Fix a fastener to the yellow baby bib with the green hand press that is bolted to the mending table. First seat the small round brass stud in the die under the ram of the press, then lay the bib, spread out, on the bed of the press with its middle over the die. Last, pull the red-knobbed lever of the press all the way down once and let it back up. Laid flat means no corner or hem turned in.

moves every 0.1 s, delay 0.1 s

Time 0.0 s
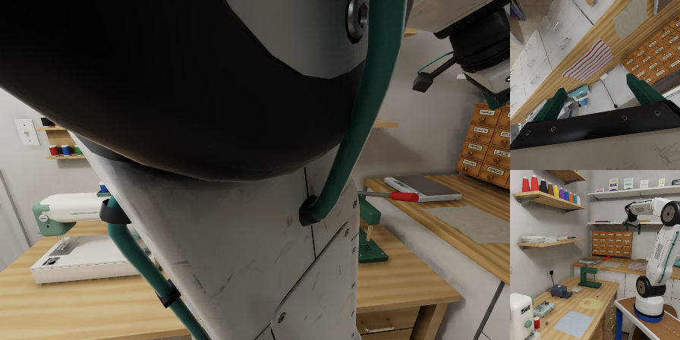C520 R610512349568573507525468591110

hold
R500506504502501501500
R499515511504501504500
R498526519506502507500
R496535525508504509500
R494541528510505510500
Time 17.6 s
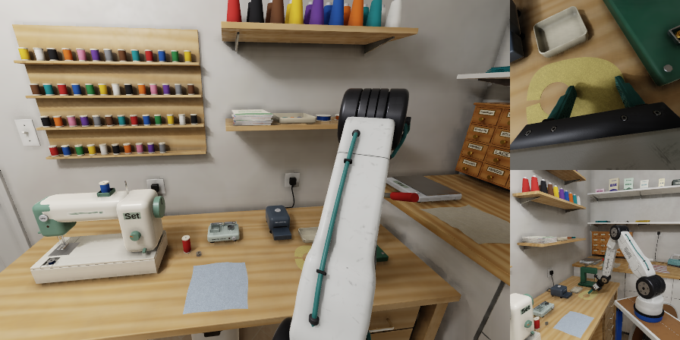C520 R575657434503573569600500495072

R507488503501499501490
R515485502501500502500
R521488502500500502488
R519492502500500502500
R513494501
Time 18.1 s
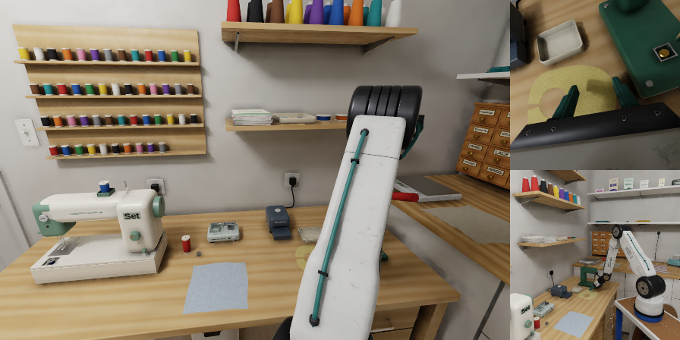C520 R582652436500572570600502497062

R507496500
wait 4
R500500500
hold
hold
R499509499
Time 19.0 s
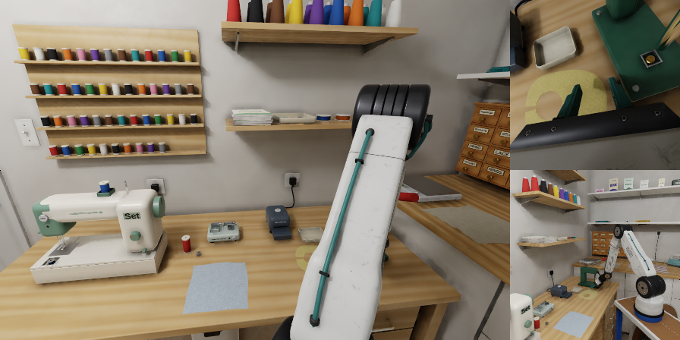C520 R585651436500572570600503497050

R499517498
R499518499
R500513500500501500500
R500508499
hold
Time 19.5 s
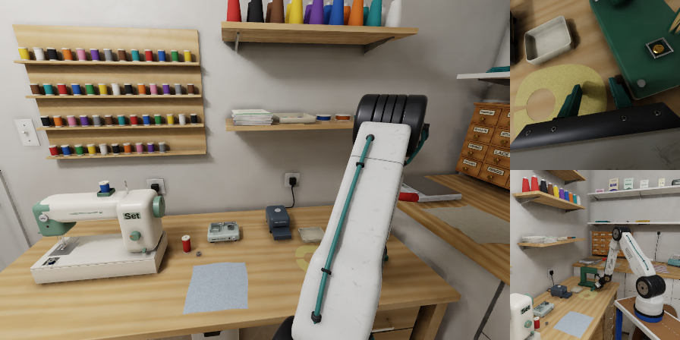C520 R585657435500572570600503497050

R500503499499500501460
R500503499499500501460
R500503499499500501460
R498503500500500501464
hold
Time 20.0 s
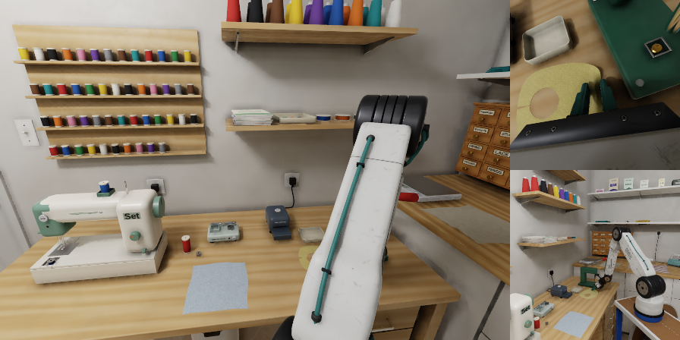C520 R585657435500572570600503497009

R499503500499500500500
hold
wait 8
R500502500
hold
hold
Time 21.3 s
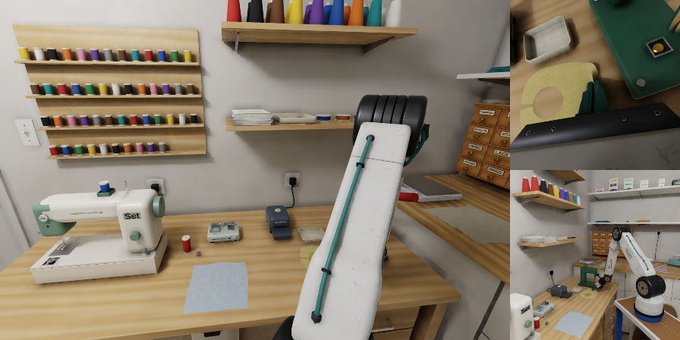C520 R585657435500572570600503497002

R505492500
R512482501
R520479503501501499500
R527481505502503498500
R533488505501503497500
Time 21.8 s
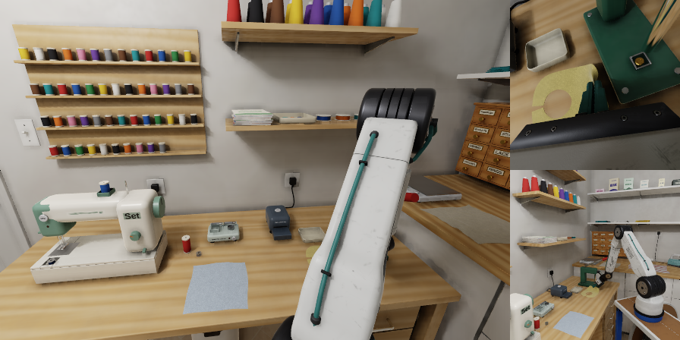C520 R593649437502571571600502495002

R535496504501503498500
R535500503501502499500
R534500503
R533501504
R532500504
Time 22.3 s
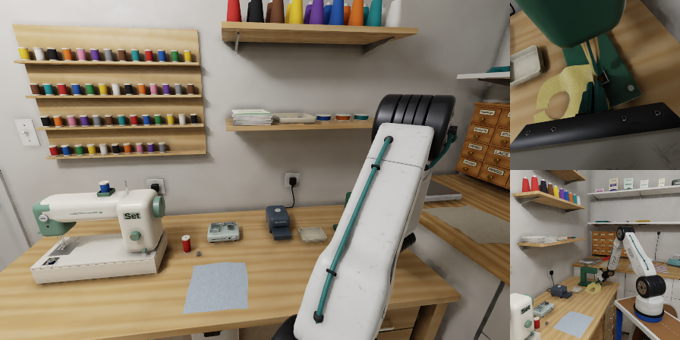C520 R612649439505570571600500492002

R528499505
R525499506
R521499506
R518499504
R510499502
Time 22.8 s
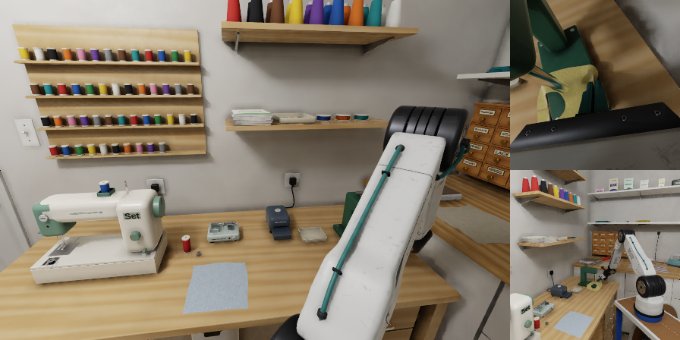C520 R625649441505570571600500492002

hold
hold
hold
R502500501
R505500502500500500540
R505500502500500500540
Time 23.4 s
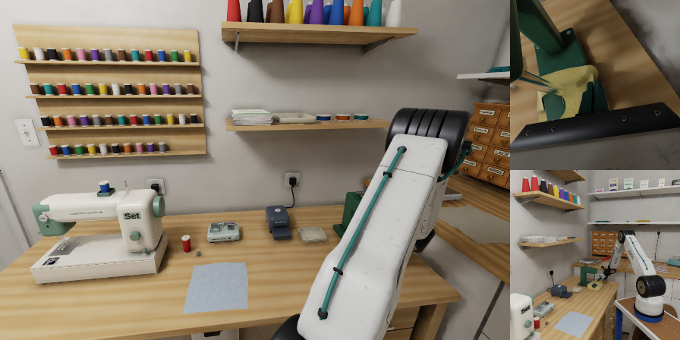C520 R627648442506570571600500492002

R505500501500500500540
R507499500500500500540
R510498501500500500540
R511497501
R510494499500500500520
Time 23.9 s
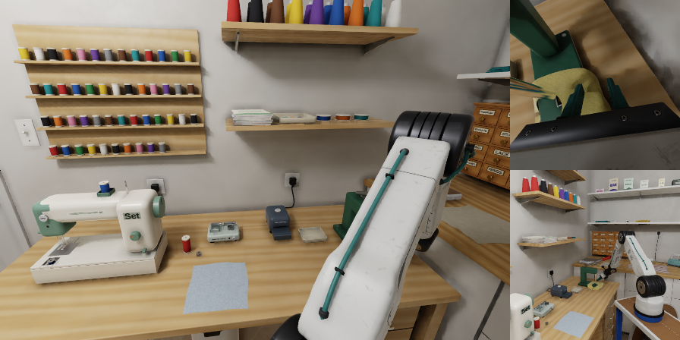C520 R631648443505570571600500492042

R507490491
R505485483
R502481474499499500500
R500478466497497500500
R496474461495495500500
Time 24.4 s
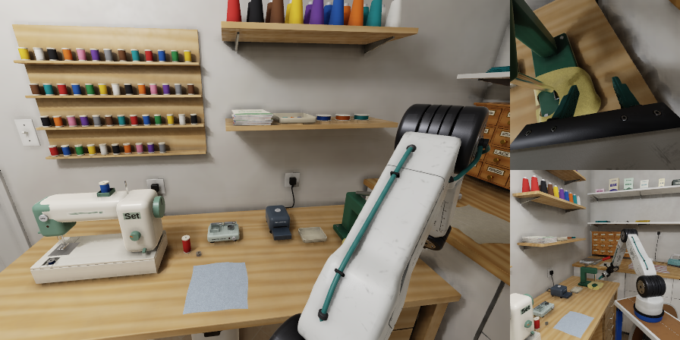C520 R634642436505571571600500493062

R493473458493493500500
R492473457492492500500
R493473457492493500500
R493475459492493500500
R493477463492493500500
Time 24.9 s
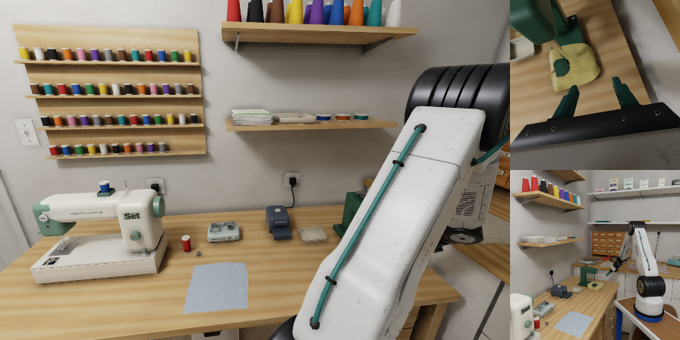C520 R631625410497579561600499506062

R495482472494495500500
R496488481496497500500
R498495491
hold
R500500500
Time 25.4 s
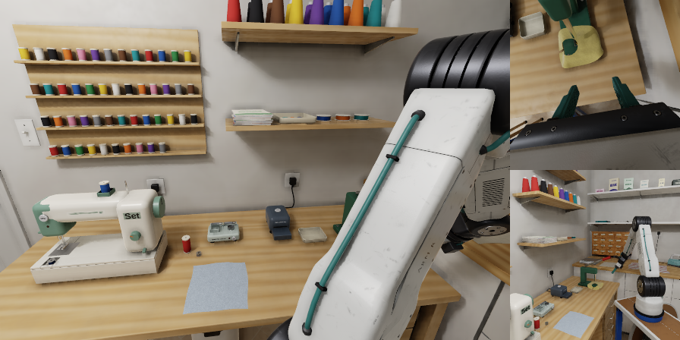C520 R629618399493584554599500513062

hold
R500499500
R501496498502501497500
R503492495503503494500
R503487493504506491500
R504483491505507488500
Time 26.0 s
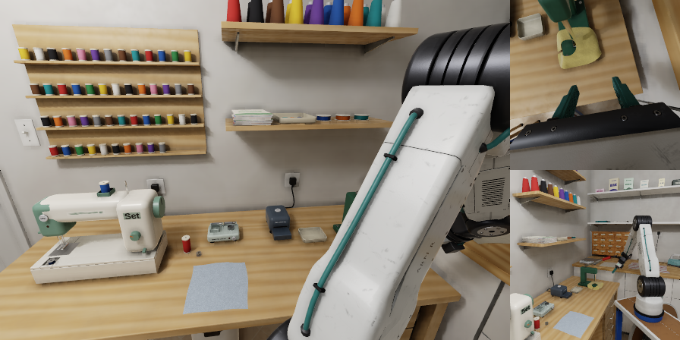C520 R629616398498583556599495511062

R505480490505508487500
R505479490504508486500
R504477490502508485500
R504475490501509485500
R504473491500509485500
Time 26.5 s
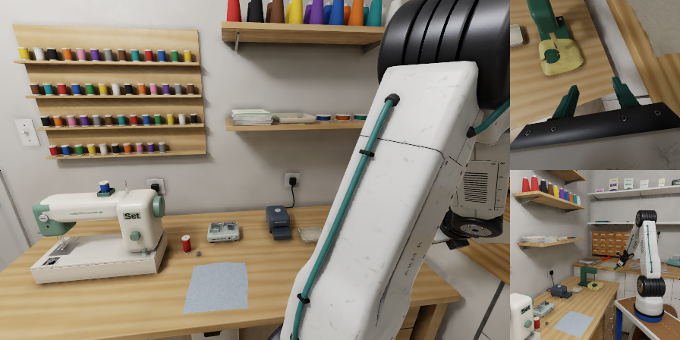C520 R632605393527575560595469495062

R503472492498508486500
R501474493496507488500
R500476494496507490500
R500475495496507491500
R498469496493508492500
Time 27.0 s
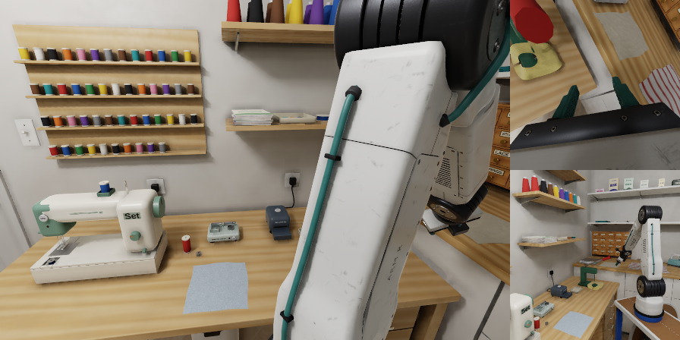C520 R633591388554567551583447483062

R496463497491509494500
R493467500490507500500
R491475504490504505500
R491480507491503507500
R489484510492501511500
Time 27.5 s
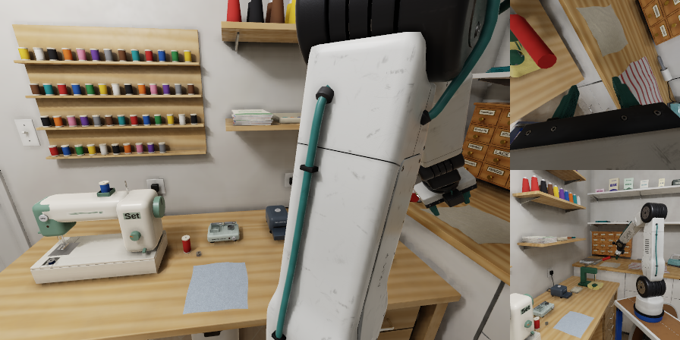C520 R630574388563571532578439482062

R488489513493498515500
R489494515495496516500
R489498515497495516500
R490501515498494516500
R491503516499493515500
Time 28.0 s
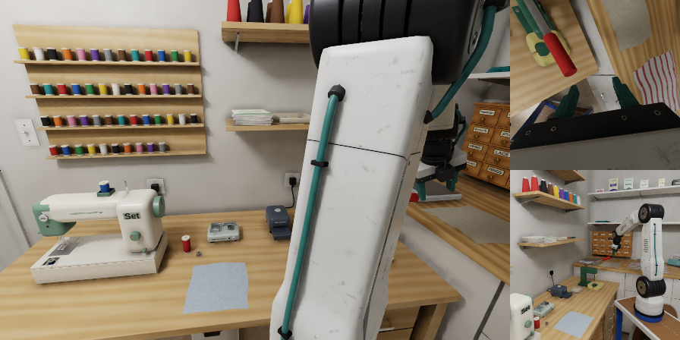C520 R623568396537589525593463493062

R491505516500493515500
R491506516501492515500
R492508517502492515500
R492511517502492513500
R493517517502494511500
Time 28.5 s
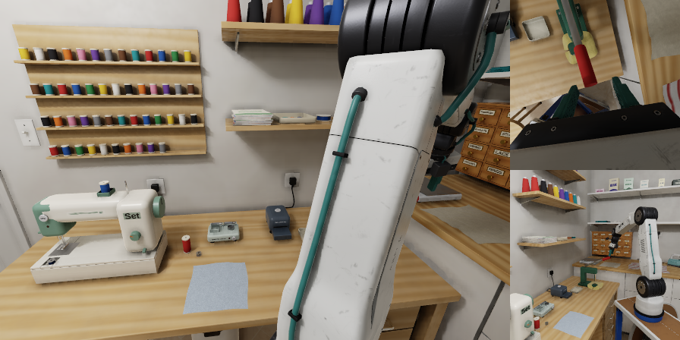C520 R618571404509595529599488506062

R495523516501496508500
R497525514
R498523511
R499520509
R499516507
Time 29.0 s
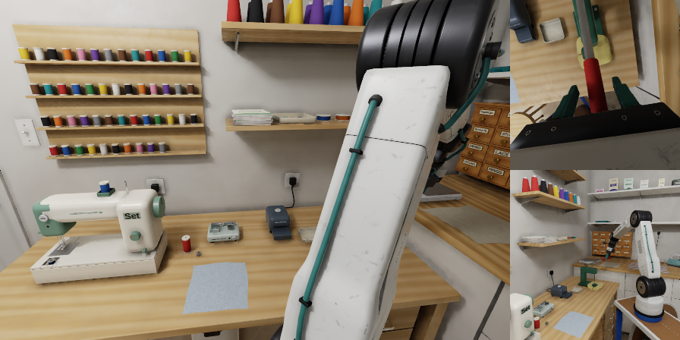C520 R616583412496595530599500513062

R499508504
hold
hold
R500500500500500500460
R500500500500500500460
R500500500500500500460
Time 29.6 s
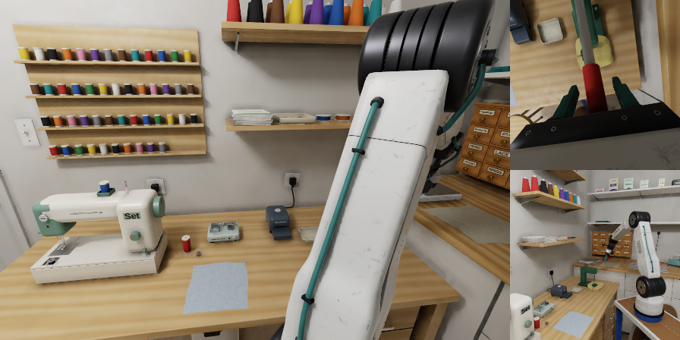C520 R615587414496595530599500513062

hold
R500499499500500500469
hold
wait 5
R500509496502500501500
R500519493504500501500
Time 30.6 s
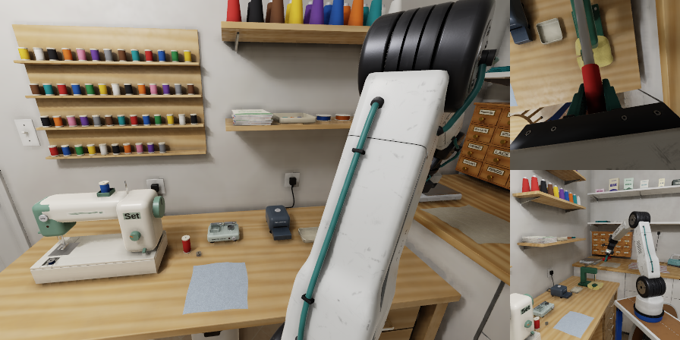C520 R615587414496595530599500513028

R500529491504500501500
R500535491503500501500
R500537493504500500500
R500535495504500500500
R500530497502500501500
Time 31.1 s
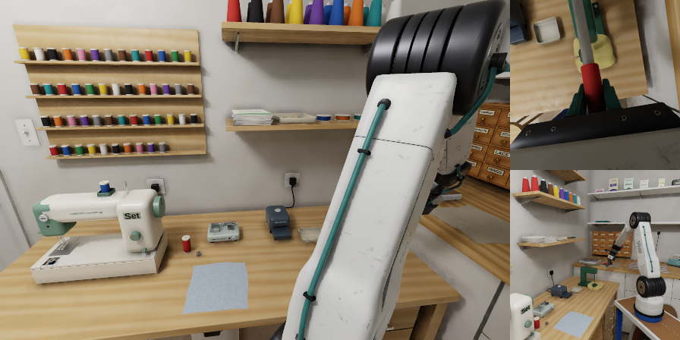C520 R616602411495591541599500513028

R499524498501500501500
R500520500501500500500
R499518500501500500500
R499517500501500500500
R499516501
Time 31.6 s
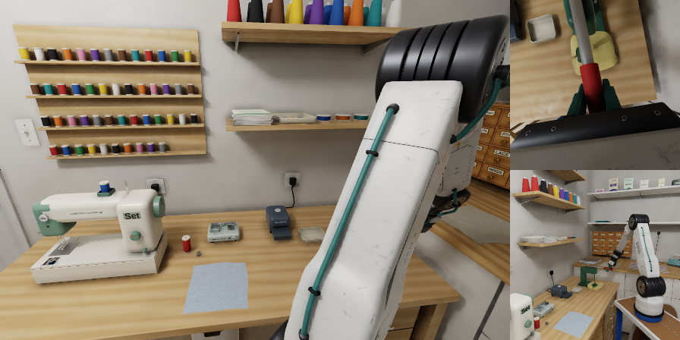C520 R616614411494589546599500513028

R499515501500500500500
R499514501501500501500
hold
R499511500
hold
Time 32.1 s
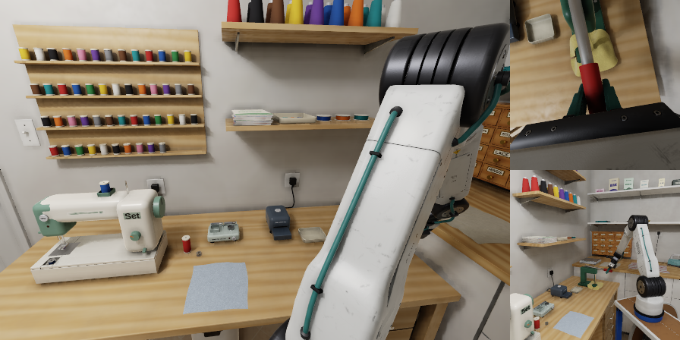C520 R616618411494587548599500513028

hold
hold
hold
R499502499498500500500
R499491498496499500500
R499479498495499500500
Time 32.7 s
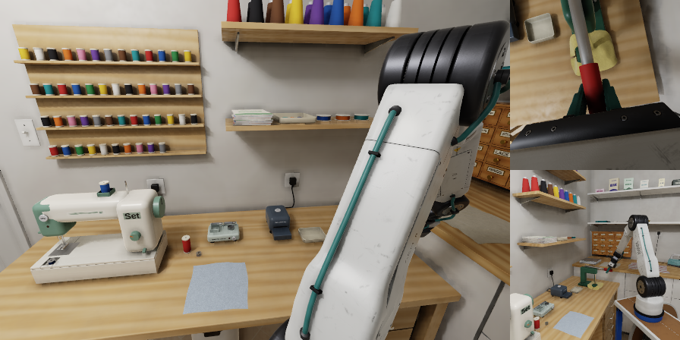C520 R616615410494589545599500513028

R499467499495500500500
R499463502495500499500
R499463504495499499500
R499465506496500500500
R499468508496500500500
